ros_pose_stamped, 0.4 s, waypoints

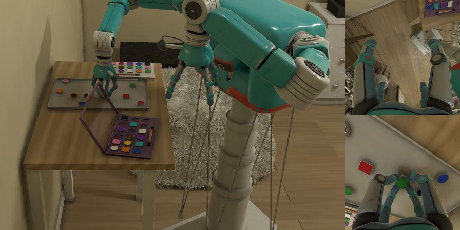R 390 -370 35, 0 0 -100, 72 -69 0, 23, tips 0 -18 123, 18 0 123, 0 18 123, -18 0 123. L 432 243 359, 0 0 -100, 0 -100 0, 126, tips 0 73 123, 73 0 123, 0 -73 123, -73 0 123. Base. Camera 1069 1075 911, -49 -70 -52, -84 54 6
right_pose: {position: {x: 0.3902, y: -0.3698, z: 0.0346}, orientation: {x: 0.919, y: 0.394, z: -0.001, w: 0.001}}
right_gripper: {position: 0.0227}
right_thumb: {thumb_x: 0.0000, thumb_y: -0.0179, thumb_z: 0.1233}
right_index: {index_x: 0.0180, index_y: 0.0000, index_z: 0.1234}
right_middle: {middle_x: 0.0000, middle_y: 0.0182, middle_z: 0.1232}
right_ring: {ring_x: -0.0181, ring_y: 0.0000, ring_z: 0.1231}
left_pose: {position: {x: 0.4316, y: 0.2426, z: 0.3590}, orientation: {x: -1.000, y: 0.000, z: 0.001, w: 0.000}}
left_gripper: {position: 0.1261}
left_thumb: {thumb_x: 0.0000, thumb_y: 0.0727, thumb_z: 0.1231}
left_index: {index_x: 0.0728, index_y: 0.0000, index_z: 0.1231}
left_middle: {middle_x: 0.0000, middle_y: -0.0728, middle_z: 0.1231}
left_ring: {ring_x: -0.0728, ring_y: 0.0000, ring_z: 0.1231}
base: {forward: 0.0000, left: 0.0000, turn_left: 0.000}

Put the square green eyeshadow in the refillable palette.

right_pose: {position: {x: 0.3646, y: -0.2810, z: 0.0414}, orientation: {x: 0.911, y: 0.412, z: -0.001, w: 0.000}}
right_gripper: {position: 0.0082}
right_thumb: {thumb_x: 0.0000, thumb_y: -0.0149, thumb_z: 0.1220}
right_index: {index_x: 0.0133, index_y: 0.0000, index_z: 0.1218}
right_middle: {middle_x: 0.0000, middle_y: 0.0137, middle_z: 0.1219}
right_ring: {ring_x: -0.0136, ring_y: 0.0000, ring_z: 0.1218}
left_pose: {position: {x: 0.4318, y: 0.2426, z: 0.3589}, orientation: {x: -1.000, y: 0.000, z: 0.001, w: 0.000}}
base: {forward: 0.0000, left: -0.0001, turn_left: 0.000}
